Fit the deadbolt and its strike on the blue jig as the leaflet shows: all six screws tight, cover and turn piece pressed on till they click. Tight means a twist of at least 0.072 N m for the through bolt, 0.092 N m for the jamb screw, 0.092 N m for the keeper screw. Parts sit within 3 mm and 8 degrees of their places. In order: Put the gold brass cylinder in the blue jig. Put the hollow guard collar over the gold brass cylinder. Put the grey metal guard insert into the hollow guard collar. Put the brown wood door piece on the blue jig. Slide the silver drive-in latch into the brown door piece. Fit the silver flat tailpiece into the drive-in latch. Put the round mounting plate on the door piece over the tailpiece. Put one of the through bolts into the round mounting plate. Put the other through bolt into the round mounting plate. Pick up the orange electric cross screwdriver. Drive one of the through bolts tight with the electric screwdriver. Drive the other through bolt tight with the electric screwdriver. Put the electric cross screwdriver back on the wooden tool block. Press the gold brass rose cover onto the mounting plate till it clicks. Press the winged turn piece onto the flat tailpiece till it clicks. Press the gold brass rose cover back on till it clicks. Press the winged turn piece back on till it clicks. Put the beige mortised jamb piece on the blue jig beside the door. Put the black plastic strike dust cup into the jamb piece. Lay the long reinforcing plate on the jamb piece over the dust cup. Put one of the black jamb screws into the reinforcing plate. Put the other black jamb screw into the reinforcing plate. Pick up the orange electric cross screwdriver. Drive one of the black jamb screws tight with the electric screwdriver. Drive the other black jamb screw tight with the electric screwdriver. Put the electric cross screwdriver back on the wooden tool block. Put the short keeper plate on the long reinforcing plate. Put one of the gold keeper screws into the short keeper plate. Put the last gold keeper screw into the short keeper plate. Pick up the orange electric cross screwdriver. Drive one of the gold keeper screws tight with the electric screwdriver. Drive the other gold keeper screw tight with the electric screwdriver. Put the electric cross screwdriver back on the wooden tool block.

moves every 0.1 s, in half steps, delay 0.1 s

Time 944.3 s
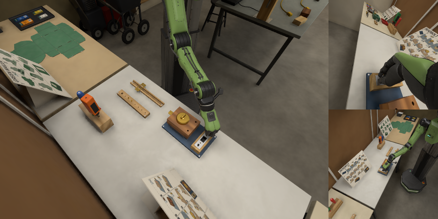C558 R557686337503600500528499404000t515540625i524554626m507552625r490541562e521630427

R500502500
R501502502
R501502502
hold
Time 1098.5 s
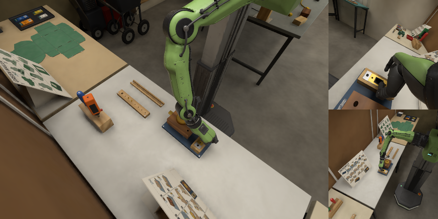C558 R549684328511598514575501434022t517521607i517572608m506543574r490540566e513573367

R530500482494504506500
R540498475492506509500
R546496473490508509500
R548494472489510512500
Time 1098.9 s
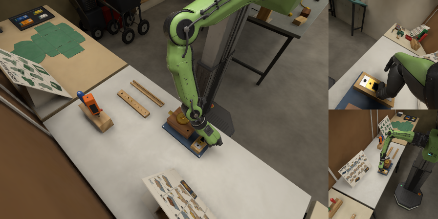C558 R555684324507599509573501432022t517521607i517572608m506543574r490540566e514574365

R545490471489510512500
R541486470489510512500
R538484469488512510500
R536482470488514510500
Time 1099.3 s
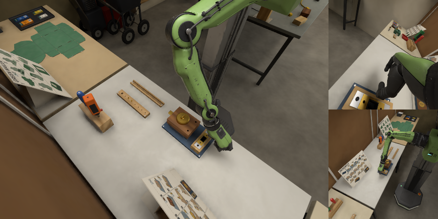C558 R564682317499600501568502427022t517521607i517572608m506543574r490540566e515576363

R535478470488516510500
R533474471488516510500
R530470469488518510500
R526470471490518507500
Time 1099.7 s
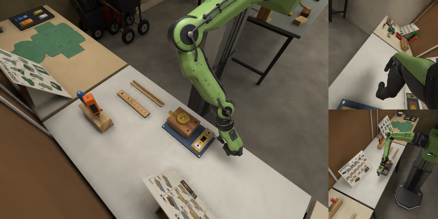C558 R570678311492600495560501420022t517521607i517572608m506543574r490540566e516577362

R524470469489520506500
R523470467489520504500
R521470468490522501500
R522472470491522499500
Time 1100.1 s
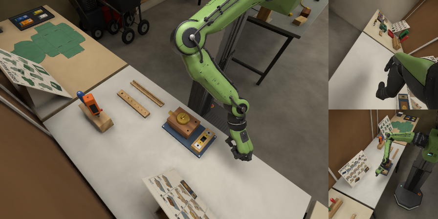C558 R575671304486598489547496412022t517521607i517572608m506543574r490540566e519580360

R522474470492520494500
R524476469493518490500
R524478471494516487500
R523484474496512487500
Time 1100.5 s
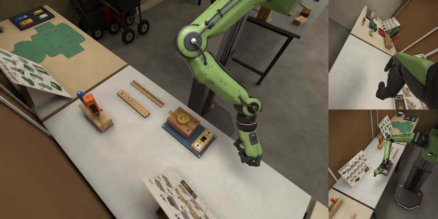C558 R579666299489598486534490407022t517521607i517572608m506543574r490540566e521583360

R519490479496508489500
R512496486497504490500
R506498494
R503498497499500498500
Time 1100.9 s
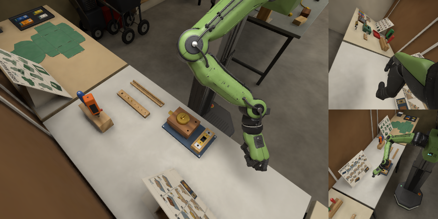C558 R584664294496599484527485405022t517521607i517572608m506543574r490540566e522585359

R502498499
hold
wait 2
B498500500
B491500500
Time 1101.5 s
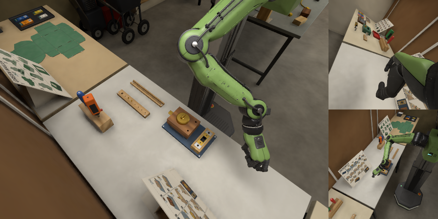C558 R584663294497599484527485405022t517521607i517572608m506543574r490540566e522585359

B480500500
B468500499
B458500499
B450500499
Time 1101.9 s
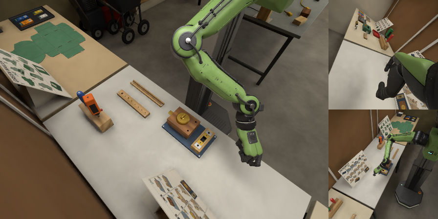C558 R577664300496599484527486405022t517521607i517572608m506543574r490540566e517585364

B443500499
B437500499
B433500499
B430500499
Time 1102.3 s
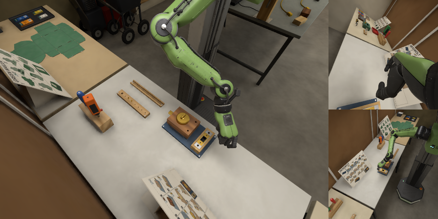C558 R559664318496599484527485405022t517521607i517572608m506543574r490540566e500585381

B429500499
B430500499
B433500499
B438500499
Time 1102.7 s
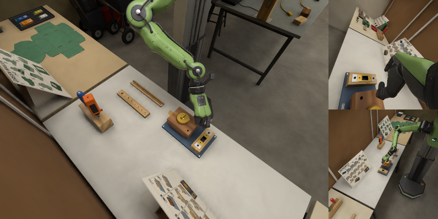C558 R538663339497599484526485405022t517521607i517572608m506543574r490540566e479585402

B445500499
B452500499
B461500500
B470500500
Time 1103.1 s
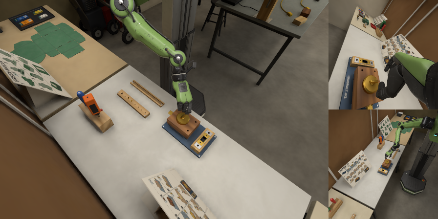C558 R522663355497599484526485405022t517521607i517572608m506543574r490540566e463585419

B481500500
B492500499
B499500492
B501500478
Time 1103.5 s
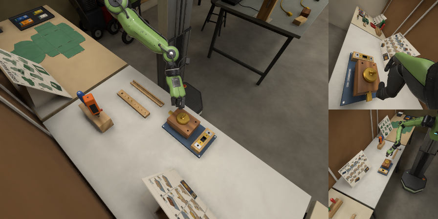C558 R517663360497599484526485405022t517521607i517572608m506543574r490540566e456585425

R500502500 B500500461
B500500447
R493498504500502500500 B500500436
B500500430
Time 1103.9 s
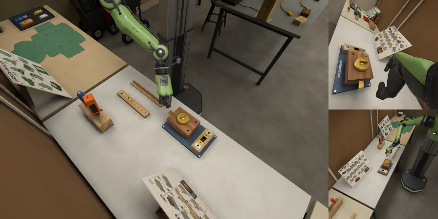C558 R496664364494599485511485402022t517521607i517572608m506543574r490540566e445585438

B500500426
R502500499 B500500428
B500500433
B500500442
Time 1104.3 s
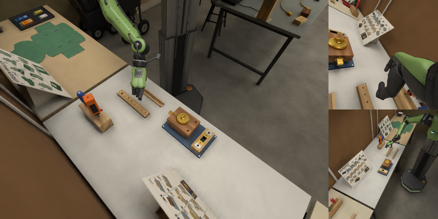C558 R467664376491599486491486401022t517521607i517572608m506543574r490540566e433585459

B500500454
R504500499 B500500469
B500500485
R505500496500498500500
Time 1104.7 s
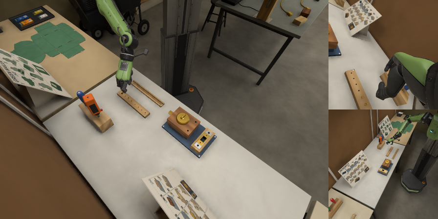C558 R455664384490599487481485403022t517521607i517572608m506543574r490540566e429585469

hold
R502498499500500500500
R500498500
hold
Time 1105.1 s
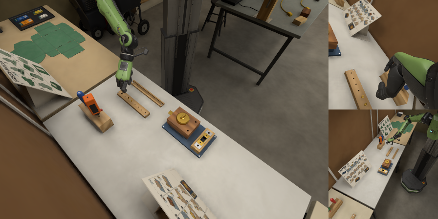C558 R455663384490599487481485403022t517521607i517572608m506543574r490540566e429585470

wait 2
Rt500499502i500503504m500500503
Rt501493511i500511513m499502518
Rt500481516i503523516m499522540
Rt500472513i507528510m500545544
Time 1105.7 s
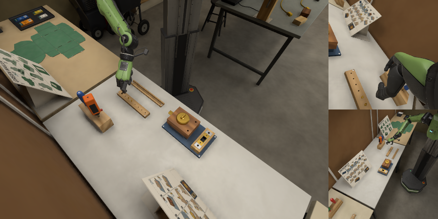C558 R455663384490599487482485403031t517516614i516581618m505543586r490540566e429585470

Rt499475505i505516504m501554531
Rt499487501i504508500m501539512
Rt498495499i502503499m501522501
hold
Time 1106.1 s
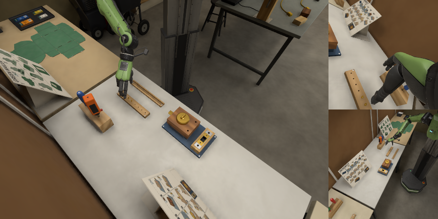C558 R455663384490599487481485403096t517489624i522604625m506597626r490540566e429585470

Rt499503501i501498501m500500499
R498502501500502500500t500511501i500490500m500489500
R496504501500506500500t500511501i500490500m500488500
R494506502499510498500t500512500i500491499m500488500
